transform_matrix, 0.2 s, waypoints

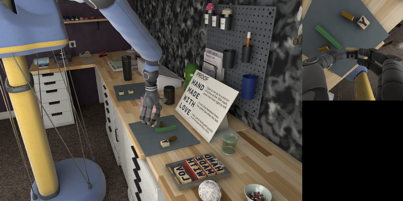R 452 -601 845, 0 0 -100, -86 -51 0, 28, tips 0 -27 159, 15 23 160, -15 23 160. Base. Camera -36 -1573 1460, 41 82 -41, 89 -46 -4
matrix: 0.506 -0.863 -0.002 0.452 -0.863 -0.506 0.001 -0.601 -0.001 0.001 -1.000 0.845; gripper: 0.028; thumb: 0.000 -0.027 0.159; index: 0.015 0.023 0.160; middle: -0.015 0.023 0.160
base: 0.000 0.000 0.000

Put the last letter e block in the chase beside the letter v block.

matrix: 0.381 -0.924 0.002 0.444 -0.924 -0.381 -0.005 -0.662 0.006 0.000 -1.000 0.842; gripper: 0.013; thumb: 0.000 -0.018 0.155; index: 0.015 0.015 0.157; middle: -0.015 0.016 0.158
